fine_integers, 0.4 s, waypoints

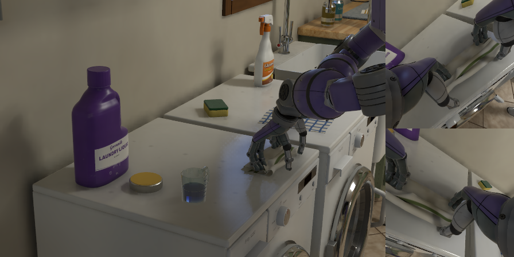R 314 -282 869, 4 4 -100, 66 -75 0, 63, tips 15 7 124, 21 85 125, 4 86 126, -13 86 122. L 406 -154 877, -16 13 -98, -58 79 20, 63, tips 15 -8 124, 21 -86 125, 4 -86 125, -13 -86 122. Camera 1045 1272 1545, -26 -90 -35, -96 27 1
31412,-28228,86866,-29141,-11010,-842,6320,1511,742,12437,2088,8548,12546,413,8576,12557,-1274,8643,12188,40647,-15407,87717,9507,-28603,-2695,6310,1490,-756,12420,2091,-8556,12525,435,-8575,12550,-1256,-8573,12200

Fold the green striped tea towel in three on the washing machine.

31420,-28227,86757,-29109,-10999,-826,6392,1515,738,12436,2138,8563,12534,361,8739,12582,-1271,8663,12188,39485,-14048,88112,9506,-28587,-2725,6334,1480,-742,12417,2087,-8574,12525,438,-8586,12552,-1252,-8504,12195
